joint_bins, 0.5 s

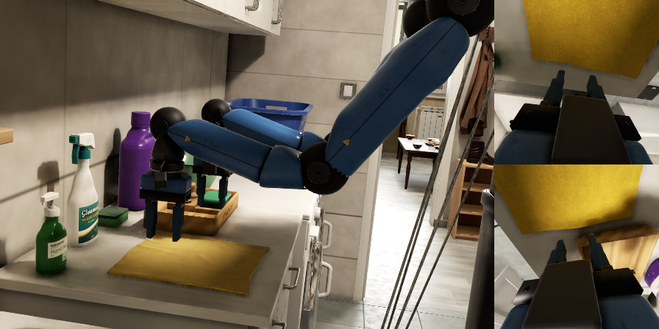R joints -9 23 86 0 -108 -81, 561 -139 115, 0 0 -100, 100 -1 0, 44. L joints -8 28 77 0 -105 -83, 593 145 112, 0 -1 -100, -100 1 0, 44. Torso joints 780. Base. Camera 251 1240 479, 16 -97 -18, -98 -17 7

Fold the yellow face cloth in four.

127 128 128 128 128 129 120 129 128 128 128 128 127 121 128 127 146 128
